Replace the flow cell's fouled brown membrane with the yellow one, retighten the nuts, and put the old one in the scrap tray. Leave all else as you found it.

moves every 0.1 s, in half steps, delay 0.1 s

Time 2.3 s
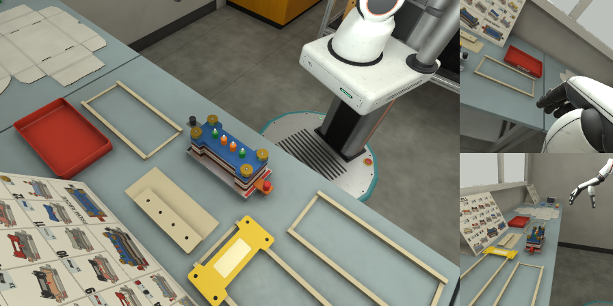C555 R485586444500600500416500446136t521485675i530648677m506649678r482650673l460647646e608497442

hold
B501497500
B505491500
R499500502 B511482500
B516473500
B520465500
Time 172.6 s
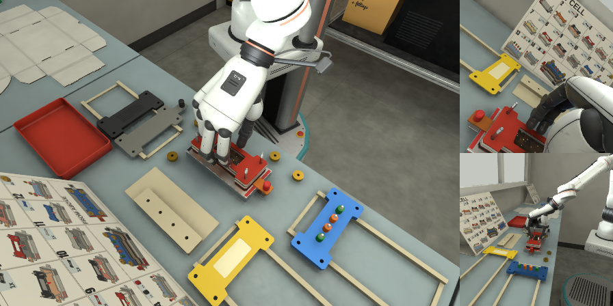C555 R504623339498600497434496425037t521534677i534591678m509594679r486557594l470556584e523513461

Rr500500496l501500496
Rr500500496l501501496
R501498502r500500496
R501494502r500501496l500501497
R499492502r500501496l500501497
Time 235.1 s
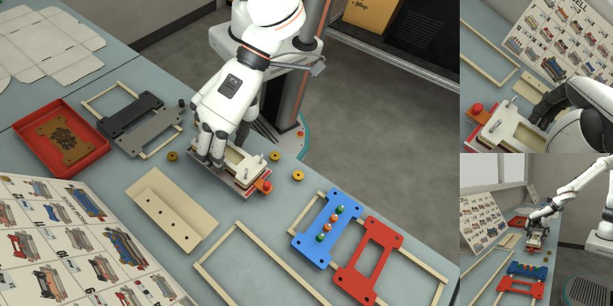C555 R503626340497600499435497424049t521531676i533601678m509601678r486561579l469560572e522513460

Ri500501500m500501500
Rt500499500i500502500m500502500
Rt500499500i500503500m500503500
Rt500498500i500503500m500503500
Rt500495500i500506500m500507500r500498505l501498505
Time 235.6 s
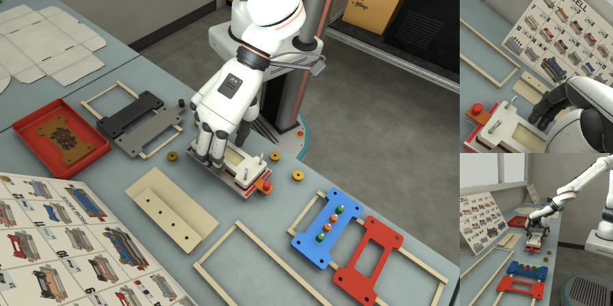C555 R503626340497600498435497424054t521528677i534604678m509604679r486562579l468560572e522513461

Rr500498506l500499505
Rr500497510l501497508
Rt501499500m500500499r500499506l500499505
Rr499501505l500500504
Rr500500503l500500502
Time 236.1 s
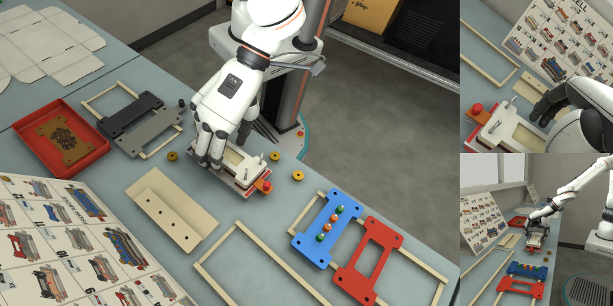C555 R503626340497600498435497424064t521524677i534609678m509610678r486559589l469557580e522513461

Rr500500503l501500502
R499496502
R499488502r500499502l501500502
R499476502l500499501
R500464500l500499501
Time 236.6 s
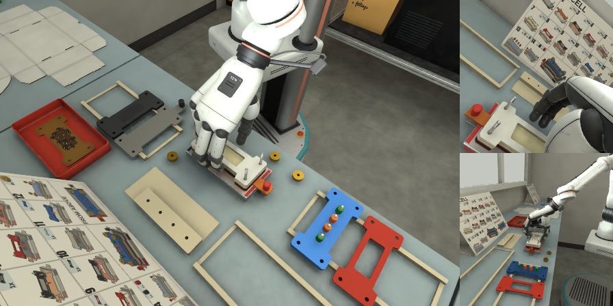C555 R503625340497600498435497424064t521524677i534609678m509609678r486558593l470557583e522513461

R500454500r500499501l501499501
R502448501
R502446501
R515454490500490500500
R538464475500474500500
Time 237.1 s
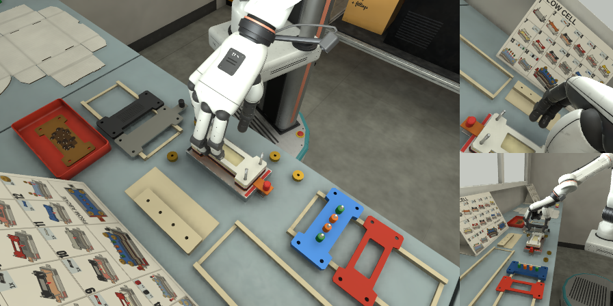C555 R503612340497600498436497424064t521524677i534609678m509609678r486557594l470555585e522512466

R562476455500460500500
R581490439501448498500
R589500433501440498500
R584506434499440498500
R580508437497444497500
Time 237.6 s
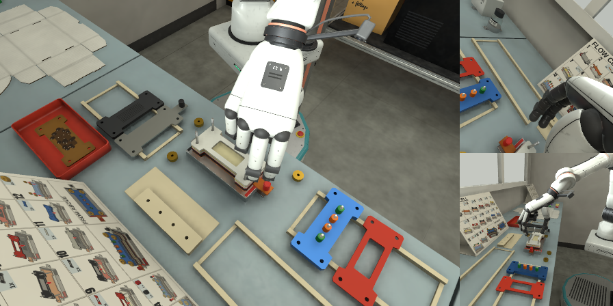C555 R523608325497600499476498403064t521524677i534609678m509609678r486557594l470555585e523514459

R580514437497444495500
R581516437497446495500
R582518435497446495500
R584518434497444495500
R584520436497444495500
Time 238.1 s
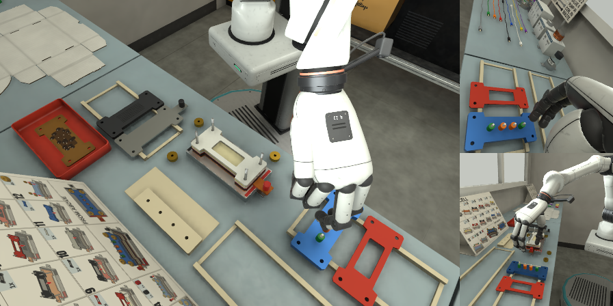C555 R545613307498600499529499404064t521524677i534609678m509609678r486557594l470555585e525522440

R578518441497448495500
R571518447497452495500
R561518452499460496500
R552520460499466496500
R542524468499472496500
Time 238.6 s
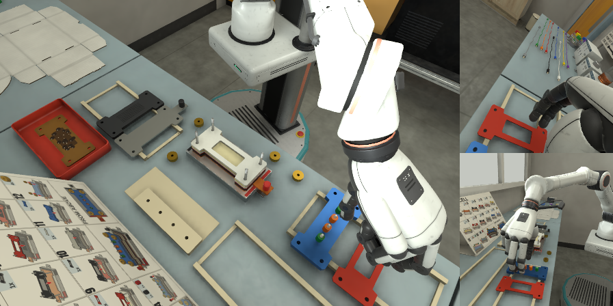C555 R565618291500600499568499427064t521524677i534609678m509609678r486557594l470555585e529543417

R529538479499482496500
R513548489499490496500
R505544497
R500530500
R499514502
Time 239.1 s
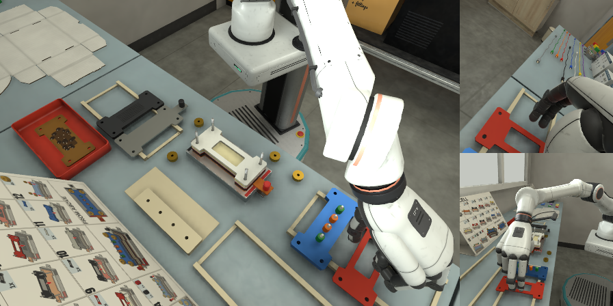C555 R571628287502600499577498437064t521524677i534609678m509609678r486557594l470555585e530559407

hold
hold
R499506502t500501500i500498500m500499500
R501514502t500502500
R502522501t500508499i500496499m500497499r500500498l500500498
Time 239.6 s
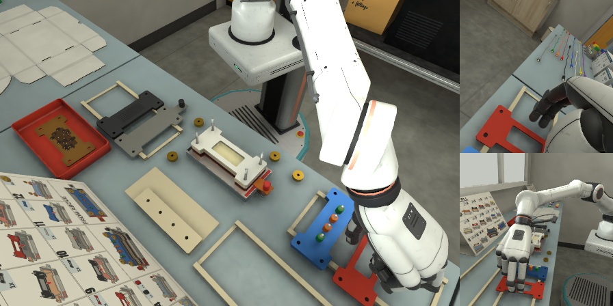C555 R571631287502600499577497436063t521524677i534608678m509609678r486557594l470555585e530559407

R502524501t500501500i500498500m499500500r500500499l500501500
R501522502t500507499i500495499m500497499r500500498l500500499
R501514502t500498500i500500501m500499501r500500501l500500501
R499506502t500499500i500501500
hold
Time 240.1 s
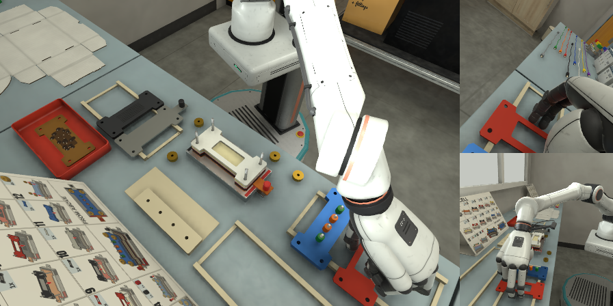C555 R571636286502600499577497436055t521529676i534605678m509606678r486557593l470556584e531560407

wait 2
Rt500505500i500494500m500494500
Rt500510500i500488500m500488500
Rt500511500i500488500m500488500
Rt500502500i500500499m500500499
Rt501508498i499500499m500500498r500501498l501500498
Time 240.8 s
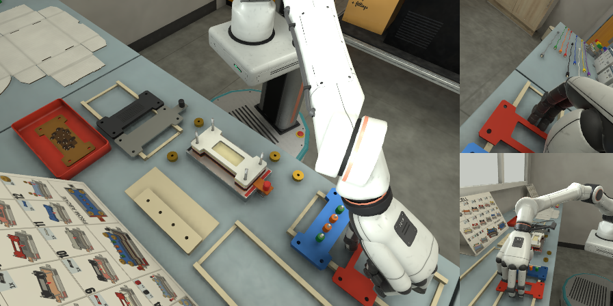C555 R571636286502600499577497436050t521529677i534600679m509600679r486557594l470556584e531560407

Rt501513497i499498498m500498497r500500496l501501496
Rt501513497i499495499m500495498r500500496
Rt501512498i499493499m499493498r500500496l501501496
R501496504r500500496l501501497
R501494504r500500496l501501497
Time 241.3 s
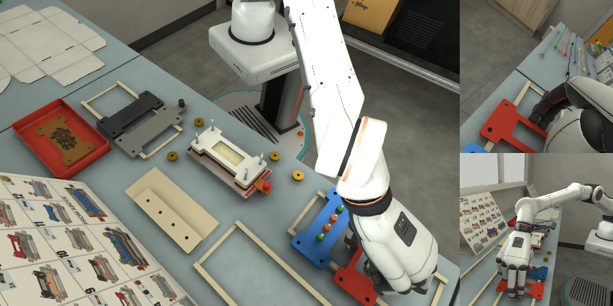C555 R571636286502600499577497436049t522531676i534602678m509602678r486557589l470557580e531560407

R501490502r500501496l500501497
R499486502r500501496l500500497
R499482502r499501496l500501497
R499480502
R499480504m500494499r499501497l500501497
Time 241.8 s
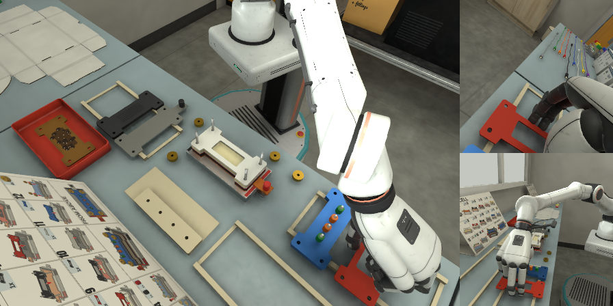C555 R571634286502600499577497436049t522531676i533602678m508602678r486558583l470558575e531560407

R499484504
R499488502t500512498r500502498
hold
hold
hold
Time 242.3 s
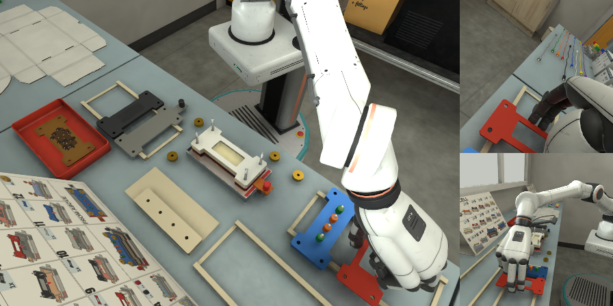C555 R571631286502600499577497436049t521531676i533602678m509602678r486560580l469559572e531559407

R501482504
R499466504
R496450505
R491450510500506500500
R476458520500516500500
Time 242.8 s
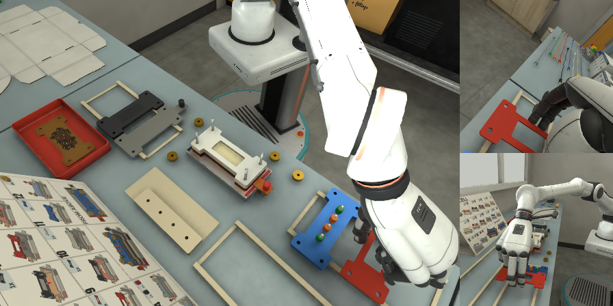C555 R571623287502600498577497436049t521531676i533602678m509602678r486560580l469559572e530558408

R462468531500524500500
R452472539500530500500
R443476549499538502500
R432480558501546502500
R424480564501550502500
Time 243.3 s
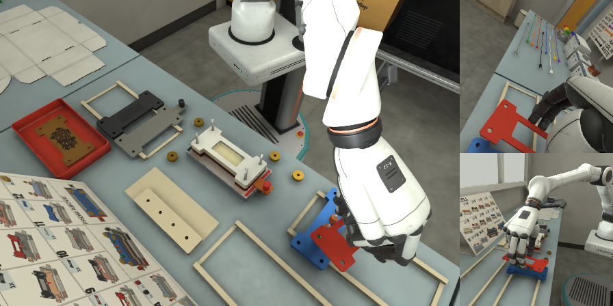C555 R558616297502600498554497416049t521531676i533601678m509602678r486560580l469559572e527537422

R415478568501554502500
R415476570501556502500
R415476570501556502500
R417476569503554503500
R415480568503556505500
